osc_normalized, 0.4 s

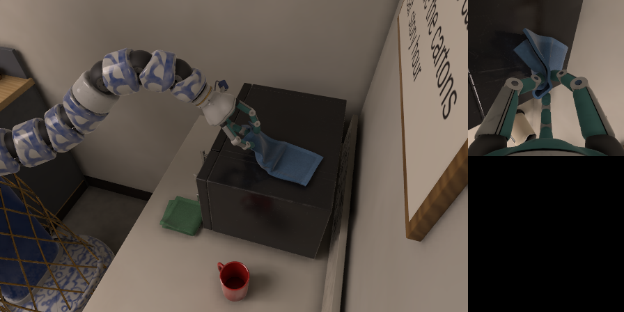R 940 238 357, 70 15 -70, 69 -39 60, 24, tips 0 -9 147, 13 7 149, -32 19 146. Camera 1097 -371 946, -22 65 -73, 95 30 -1

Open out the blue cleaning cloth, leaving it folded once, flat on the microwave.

[-0.158, -0.063, -0.203, -0.018, 0.071, 0.003, 0.87, 0.000, 0.000, 0.000, 0.000, 0.000, 0.000, 0.000, 0.000, 0.000]
